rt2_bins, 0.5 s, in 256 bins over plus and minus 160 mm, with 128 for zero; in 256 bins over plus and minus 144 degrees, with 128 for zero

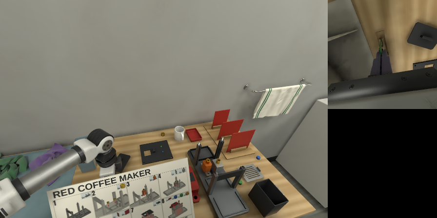R 627 104 104, 0 0 -100, 100 0 0, 1. Base. Camera 256 -21 682, 80 -19 -57, -23 -97 0

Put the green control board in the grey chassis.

0 129 123 150 128 128 128 254 128 128 128
